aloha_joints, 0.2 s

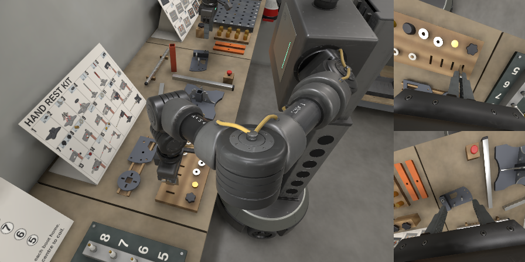R joints 123 48 -111 137 -77 18 -172, 389 -300 190, 0 0 -100, 19 98 0, 60. L joints 115 56 -124 117 -72 6 -39, 448 399 100, 1 0 -100, 12 99 0, 5. Torso joints 704. Base. Camera 350 769 771, 5 -64 -77, -100 -9 1
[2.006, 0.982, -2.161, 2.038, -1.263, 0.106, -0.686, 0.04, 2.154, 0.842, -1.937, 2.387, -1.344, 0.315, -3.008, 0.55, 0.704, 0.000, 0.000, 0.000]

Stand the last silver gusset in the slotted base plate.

[2.031, 0.936, -2.119, 2.078, -1.292, 0.149, -0.485, 0.00, 2.155, 0.841, -1.937, 2.388, -1.343, 0.315, -3.005, 0.55, 0.704, 0.000, 0.000, 0.000]
